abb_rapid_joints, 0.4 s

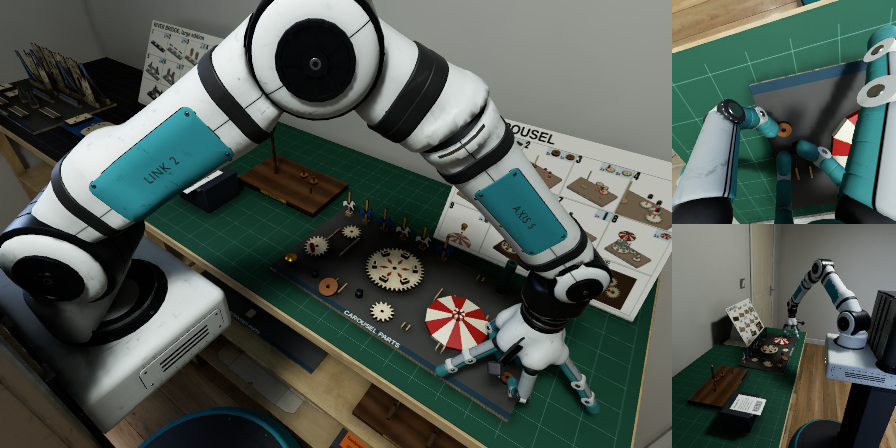R joints 53 46 90 0 44 -75, 420 -469 33, 0 0 -100, 93 38 0, 30, tips 0 -23 132, 113 -37 129, 13 18 133, -14 19 133, -113 -37 129. Torso joints 684. Base. Camera -31 -439 644, 61 45 -65, 60 -80 1
MoveAbsJ [52.5,45.9,90.0,0.2,44.1,-74.8], vmax, fine, tool0;
g_MoveTo 30.0;
Set_thumb [0.0,-23.0,132.3];
Set_index [112.7,-37.0,128.7];
Set_middle [13.4,18.4,132.5];
Set_ring [-13.8,18.7,132.6];
Set_little [-112.6,-36.7,129.0];
Set_torso [683.7];
Set_base [0.0,0.0,0.0];

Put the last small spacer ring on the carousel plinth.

MoveAbsJ [52.5,47.7,89.5,0.2,42.7,-74.8], vmax, fine, tool0;
g_MoveTo 29.9;
Set_thumb [0.0,-22.6,132.3];
Set_index [112.0,-36.6,129.3];
Set_middle [13.0,18.2,132.5];
Set_ring [-13.5,18.2,132.6];
Set_little [-112.1,-36.5,129.3];
